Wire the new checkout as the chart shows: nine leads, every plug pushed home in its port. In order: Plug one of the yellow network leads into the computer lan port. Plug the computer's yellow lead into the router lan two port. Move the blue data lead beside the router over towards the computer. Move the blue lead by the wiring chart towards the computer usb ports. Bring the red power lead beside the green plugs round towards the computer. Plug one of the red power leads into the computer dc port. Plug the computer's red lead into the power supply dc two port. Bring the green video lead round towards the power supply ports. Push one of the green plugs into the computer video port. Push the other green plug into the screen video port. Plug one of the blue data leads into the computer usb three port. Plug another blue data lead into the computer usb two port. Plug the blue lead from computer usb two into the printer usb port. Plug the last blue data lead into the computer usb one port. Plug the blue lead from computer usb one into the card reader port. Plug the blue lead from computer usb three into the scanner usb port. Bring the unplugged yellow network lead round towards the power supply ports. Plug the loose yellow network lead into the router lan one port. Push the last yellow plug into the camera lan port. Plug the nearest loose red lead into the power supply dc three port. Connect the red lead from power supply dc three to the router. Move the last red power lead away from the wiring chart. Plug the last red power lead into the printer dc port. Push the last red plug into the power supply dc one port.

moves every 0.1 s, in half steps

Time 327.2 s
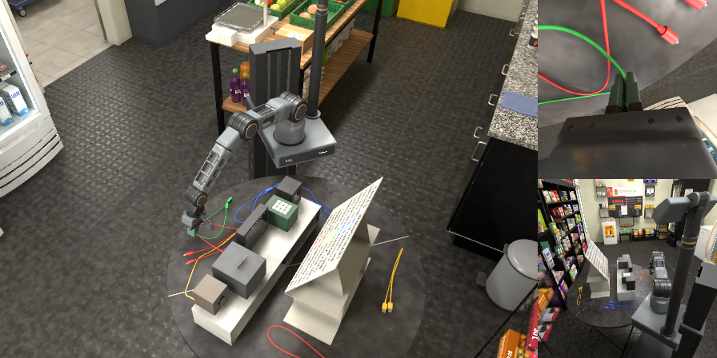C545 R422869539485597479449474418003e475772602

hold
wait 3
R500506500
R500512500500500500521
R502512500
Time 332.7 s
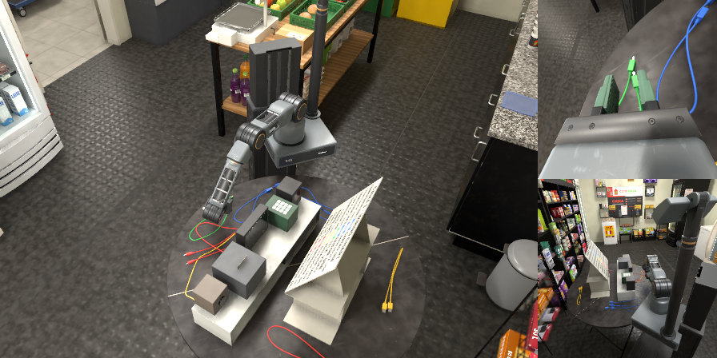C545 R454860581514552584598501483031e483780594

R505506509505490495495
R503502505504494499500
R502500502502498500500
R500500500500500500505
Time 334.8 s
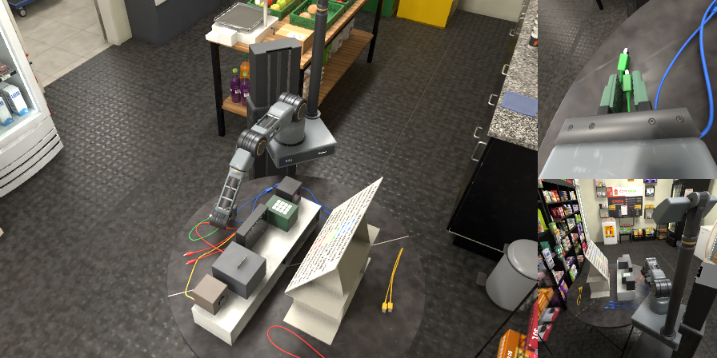C545 R457872584510550586599500488019e484788593

hold
R500500500500500500481
hold
hold
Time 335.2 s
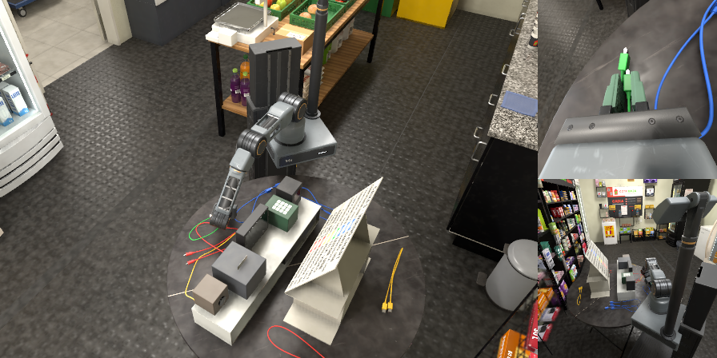C545 R457872584510550586599500488013e484788593

hold
hold
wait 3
R500486500
R498470498
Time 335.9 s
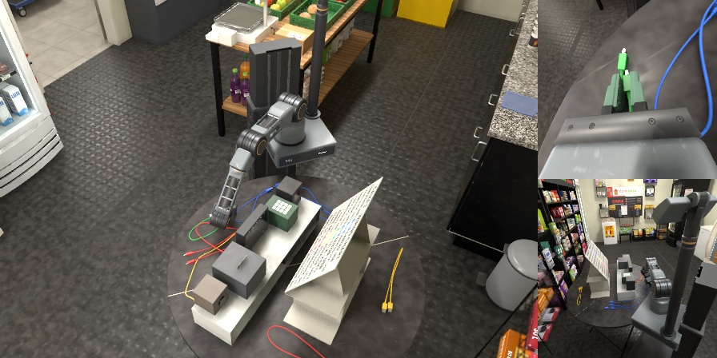C545 R457871584510550586599500488012e484786593

R499454496
R503446496498504498500
R509454491495516493500
R514468486492526489500
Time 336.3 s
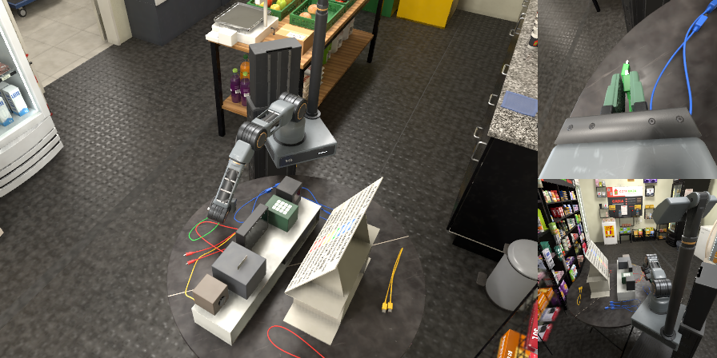C545 R458861583516552584599498483012e484778594

R517478482488530486500
R517484484486530486500
R516488486488530486500
R517488484488532486500
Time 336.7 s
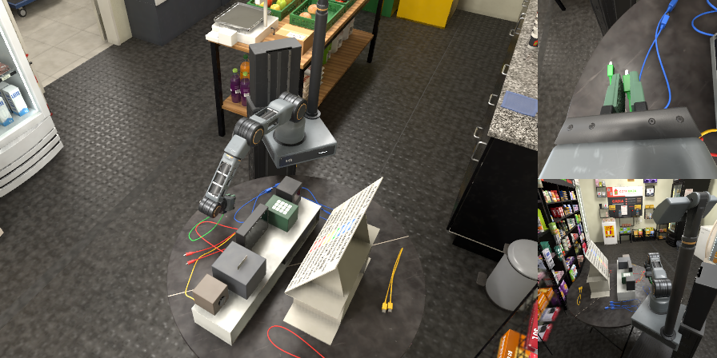C545 R462857579539556573591485462012e481776597

R517488482488532486500
R517486482486532486500
R515488484486530486500
R515488484488530486500
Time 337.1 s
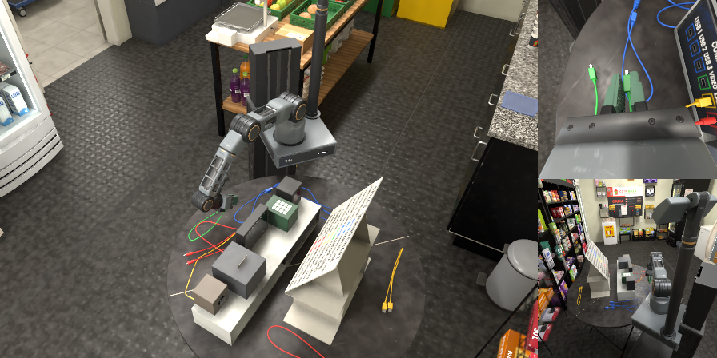C545 R465854576561557555578471444012e477773600

R517488484488532486500
R515486484486532486500
R515486484486530486500
R515486484488530486500
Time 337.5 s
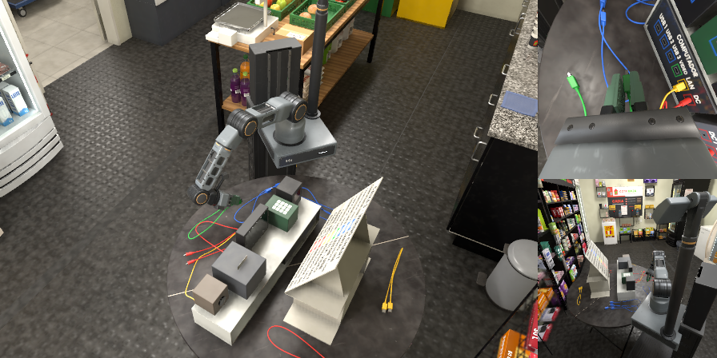C545 R469851572578554532559457431012e474770604

R515486484488530488500
R515488484486530488500
R515492484484530489500
R515498484481530491500
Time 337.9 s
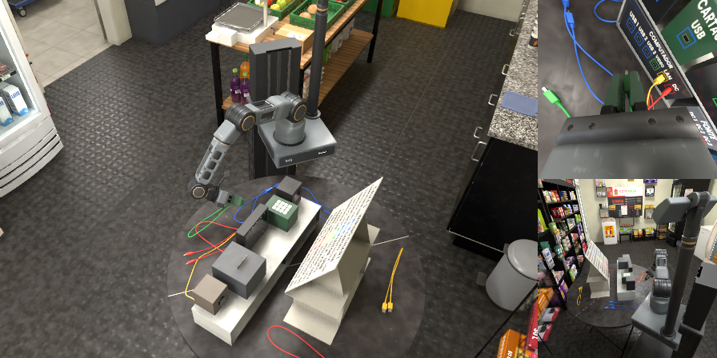C545 R472849568587549508538445426012e472766607

R516502486479528495500
R518508491476526496500
R518512491474526498500
R518514491473526502500
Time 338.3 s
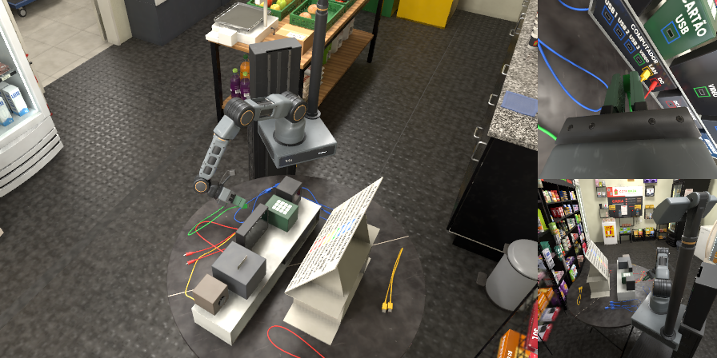C545 R476850566587545481520431431012e472762610

R517514493473524502500
R517514493473524502500
R517514493473524502500
R517514493475524502500
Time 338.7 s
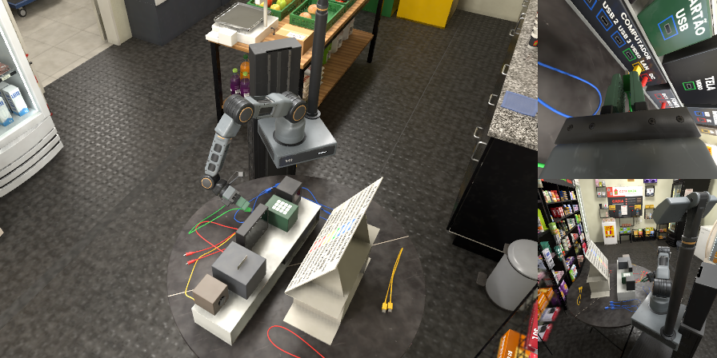C545 R480853564581539456510418444012e471760612

R517514493475526502500
R515514494474524500500
R515514494473524502500
R515512492473524502500
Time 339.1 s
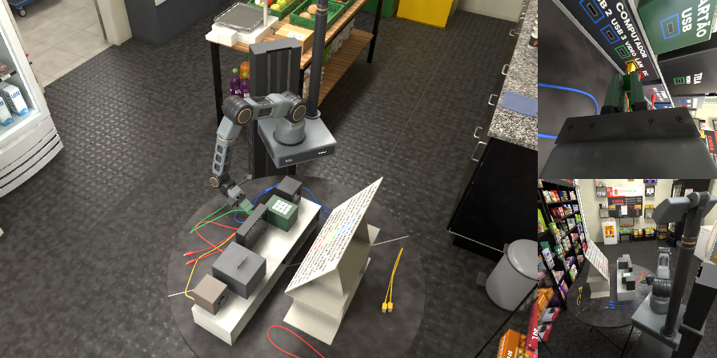C545 R483857562569530434502408460012e470762612

R517512493473524502500
R520514491473524502500
R526516488475522504500
R531518487479516507500
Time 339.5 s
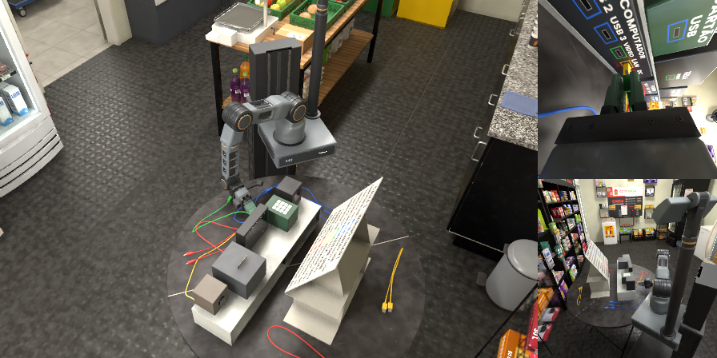C545 R488860560556516418499402480012e470768609

R531518487481512507500
R528518488483510507500
R522514491489508506500
R517508493493506503500
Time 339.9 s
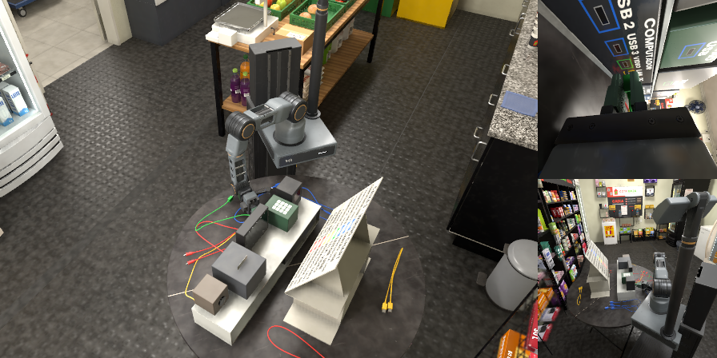C545 R494864557548509413503400492012e473775604

R509504495496502501500
hold
hold
hold
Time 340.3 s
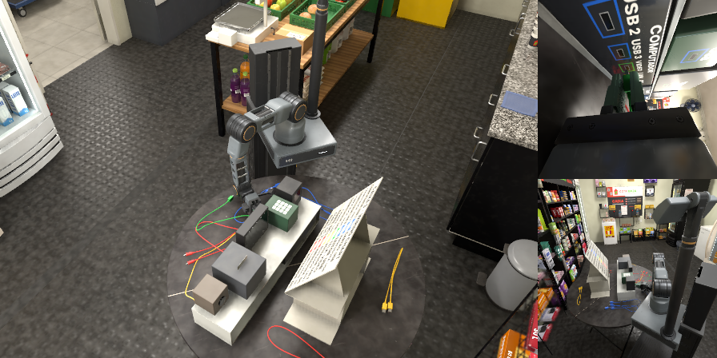C545 R495864557547507412504400494012e473776603

hold
R502500498
R505500497498502500500
R507500497
R507500497
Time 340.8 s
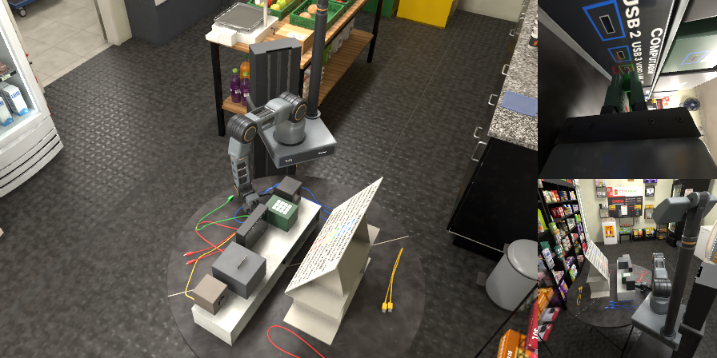C545 R496864556546506412504400495012e474776602

R507500497498500498500
R507500497
R507502497
R507502497498500502500
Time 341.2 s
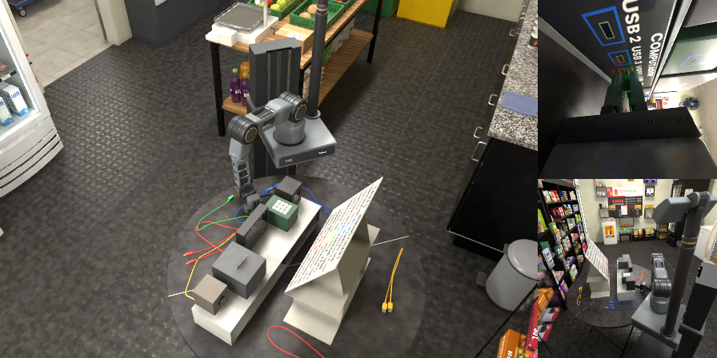C545 R497864555546505411502400496012e475777601

R507502495
R509502493500498500500
R509502493
R511502492
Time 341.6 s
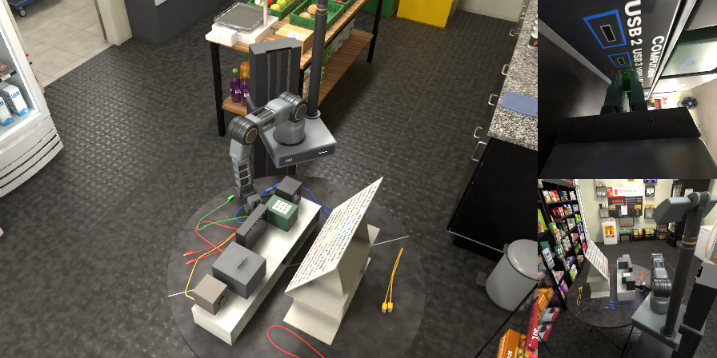C545 R497864555546504411503400497012e475778600

R511502492
R513502492
R511502492
R511500492
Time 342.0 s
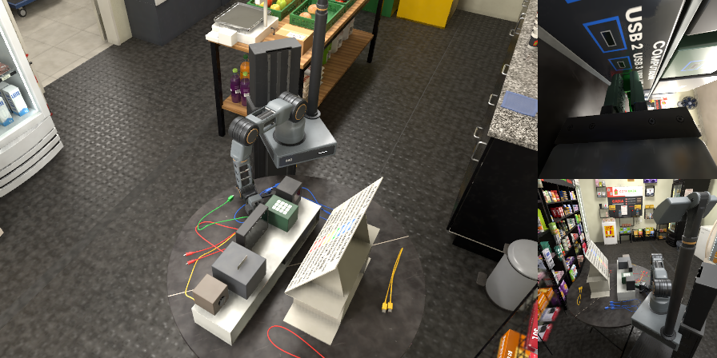C545 R498864555546504411503400497012e476778600

hold
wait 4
R509502493
R507502495
R505500497
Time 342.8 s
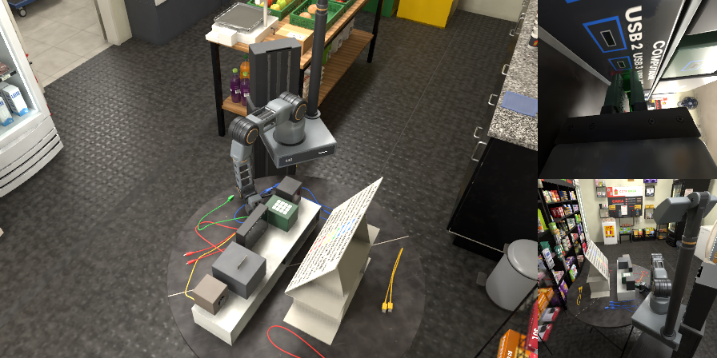C545 R498864555546504411502400497012e476778600

R502500498500498500500
R502502498
R500502500
hold
R498502502
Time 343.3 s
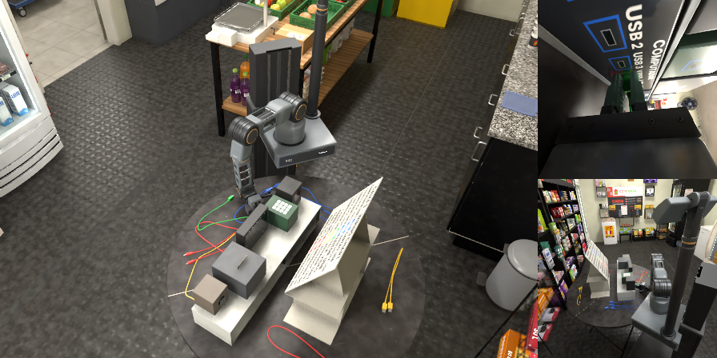C545 R498864555547503412502400497012e476778600

hold
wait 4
R498502502500500502514
R500502500500500502510
hold
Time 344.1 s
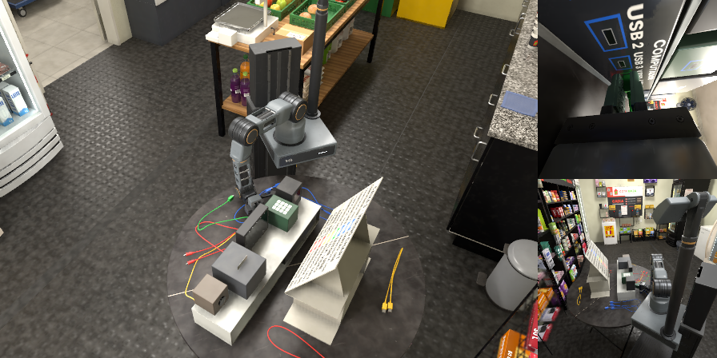C545 R498864555547503412503400498012e476778600

hold
hold
hold
hold
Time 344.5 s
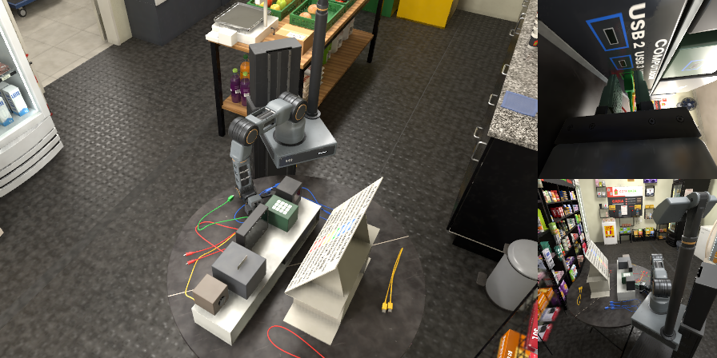C545 R498865555547503412503400498022e476778600

hold
hold
R500498514
R499496528
R494484536501500496500
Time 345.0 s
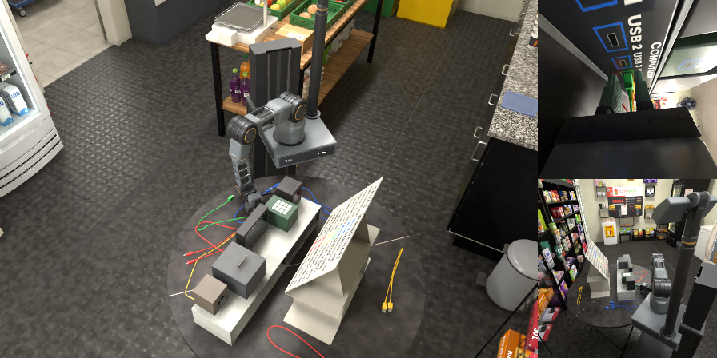C545 R498864559547503412503400498022e474778601

R492468537503500492505
R488450535508500487500
R483438528513498484500
R481448519518490487497
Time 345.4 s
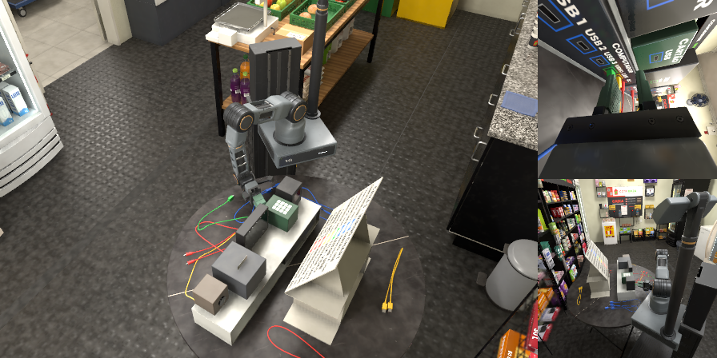C545 R495852566548505413493401490027e471767608

R477464517524484492500
R476480512527480496500
R478492511529478499500
R478496509527478498500
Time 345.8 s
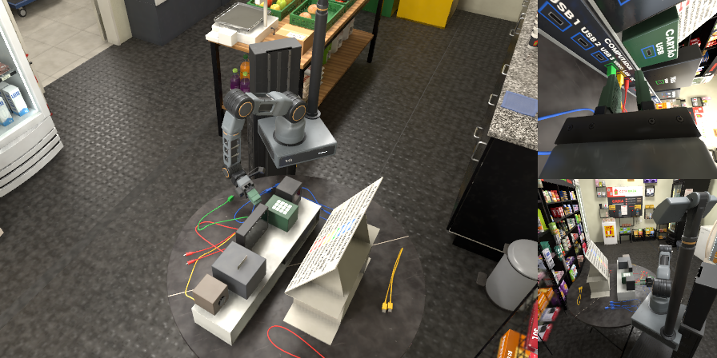C545 R490848569561521424493405468024e471755615

R478494511526478500500
R478494513526478500500
R478494513528478501500
R478494513528478501504
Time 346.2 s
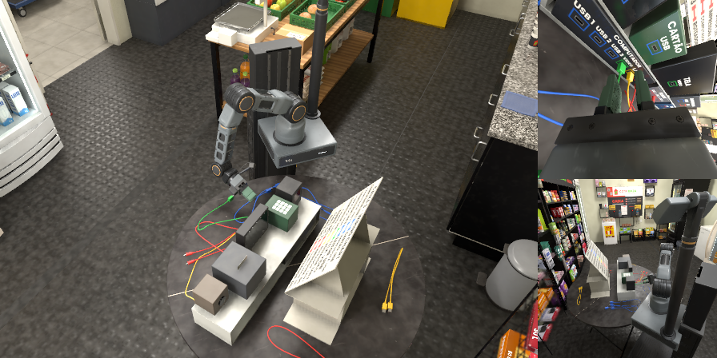C545 R485847572573535441500414449024e472751619

R480492513526478500500
R480492513526478500500
R478492513526478500500
R478492513526480500500
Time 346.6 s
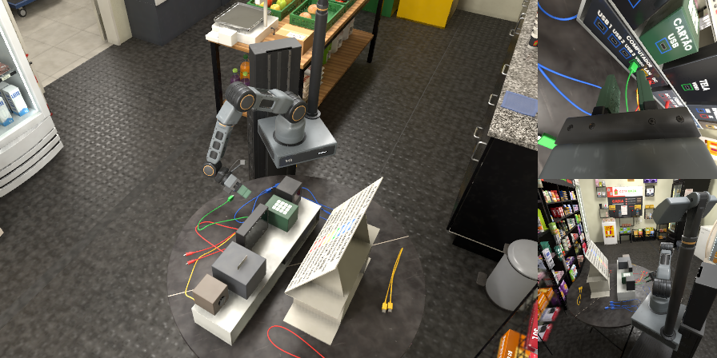C545 R480845575581545462509427433028e473749619

R480492513526480500500
R477496515526478500500
R477502517526476502500
R477506517526476504503
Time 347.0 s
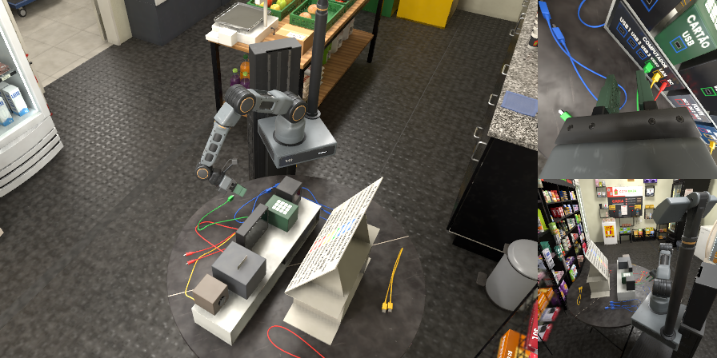C545 R475845578585551486523442422028e472751617

R479512519526478504500
R478518521523476506500
R478522523523476508500
R478524523523476510503
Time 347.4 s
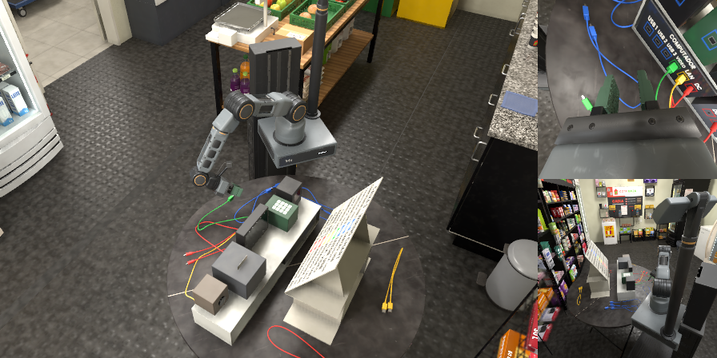C545 R470849583582555512540458418031e471757614

R480524523523476510496
R480524523523474508500
R478524523523474508500
R476524522523476510506
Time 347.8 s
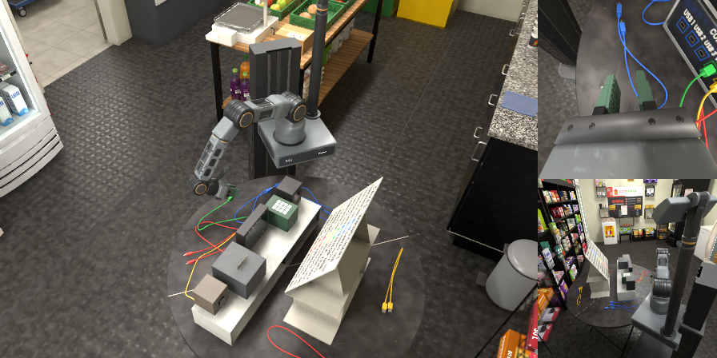C545 R465855588574556537557476422027e471764610

R476524522521476509500
R478522521521476509500
R481520519521478507500
R483518518517480507500
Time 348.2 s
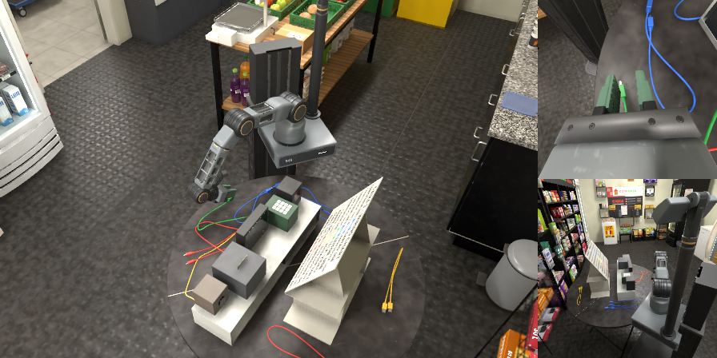C545 R460859593562553558571492430027e471772606

R483514516515484507504
R488510510511488506500
R493508507508490503497
R495504503
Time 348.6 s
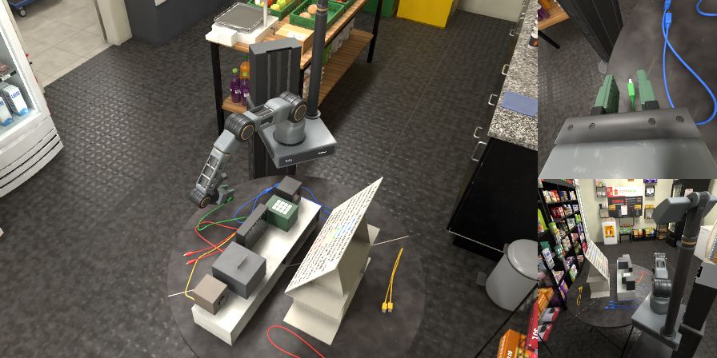C545 R458861595555550567577499436031e472776604

R498502502502498500500
R500500502502498500507
R502500500500500500500
hold
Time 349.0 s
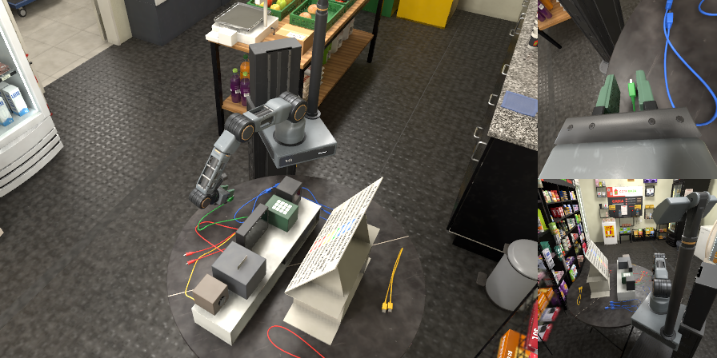C545 R458862595555550567578500437028e472776604

hold
hold
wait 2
R500510500
R502520500500500500503
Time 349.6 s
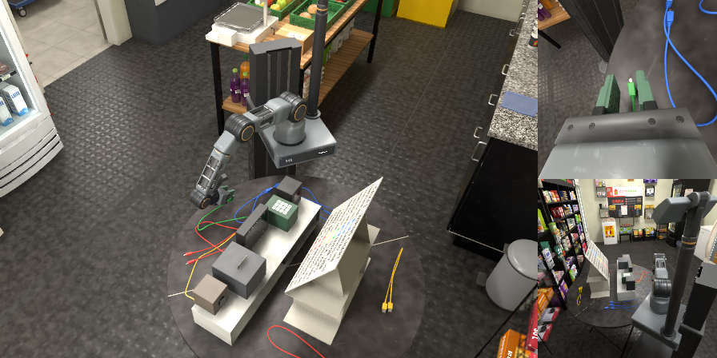C545 R458863595555550567577500437028e472777604

R504524501
R502524498500500500497
R500524498
R500524500500500500493
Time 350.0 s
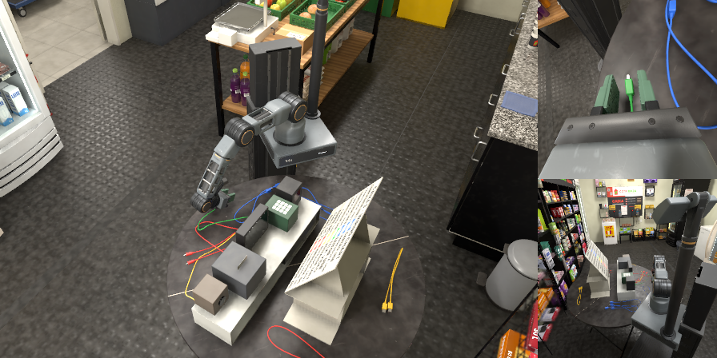C545 R458868595555549567577500437031e471782603

R500522502
R498518502500500500495
R498514500
R500510498
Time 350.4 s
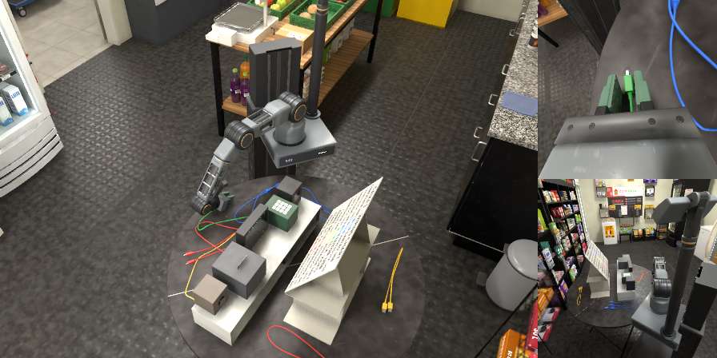C545 R458872595555549567577500437023e471786603

hold
R500502500
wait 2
R500500500500500500477
hold
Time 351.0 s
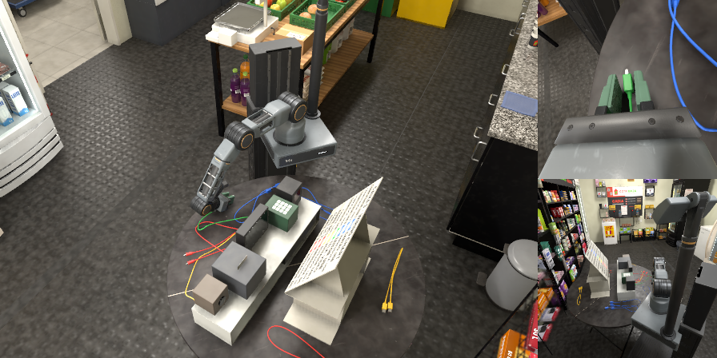C545 R458873595555549567577500437023e471786603

hold
hold
hold
hold
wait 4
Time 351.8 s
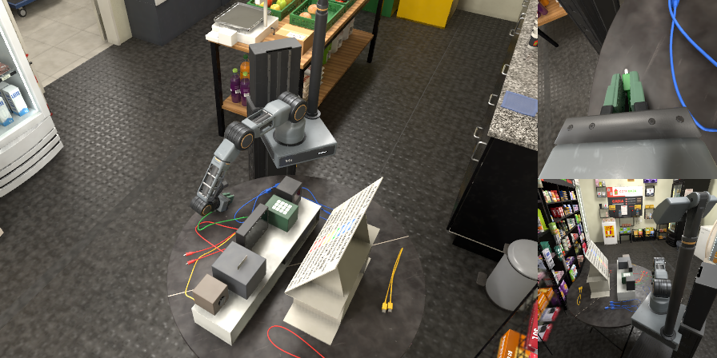C545 R458873595555549567577500437012e471787603

R500486500
R500470498
R501454496
R499444492498502500500
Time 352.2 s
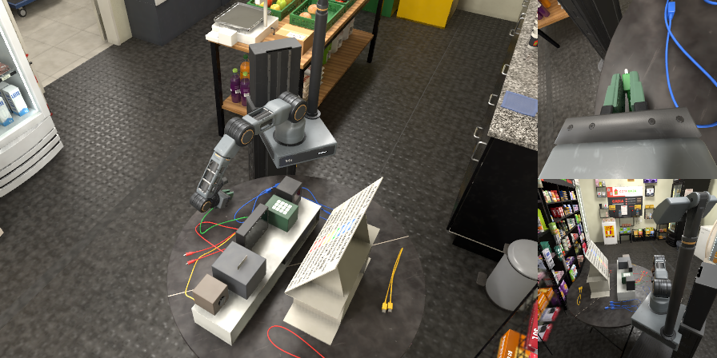C545 R458865594555550567577500437012e471781603

R500442476493510495500
R500446462485518490500
R499458455482522489500
R499466453480524487500
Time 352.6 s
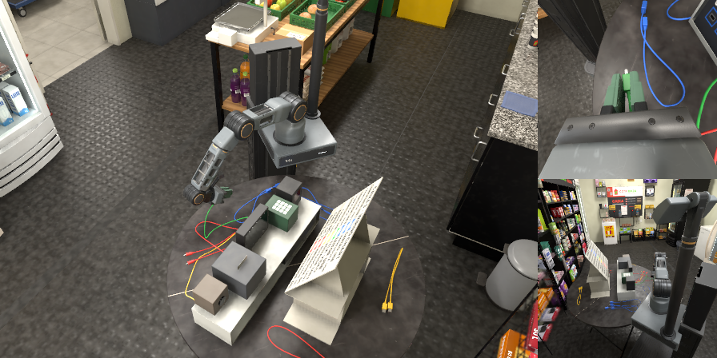C545 R458854586567553553568487428012e471774605

R502472452480526487500
R500472451480526487500
R498472451480526487500
R498472449480526487500
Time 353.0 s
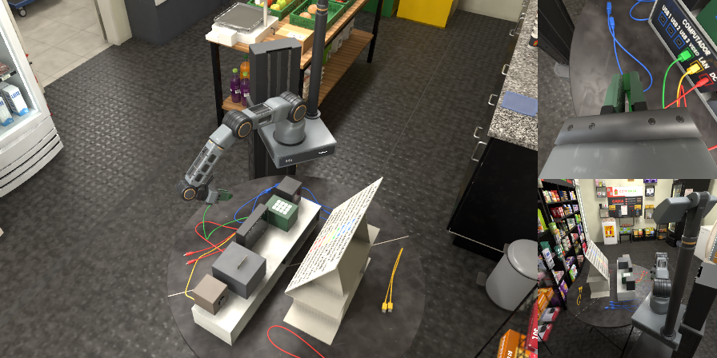C545 R457848575580552530550468419012e469775607

R500474449480526487500
R498474449480526487500
R498472449478526486500
R498474451478526488500
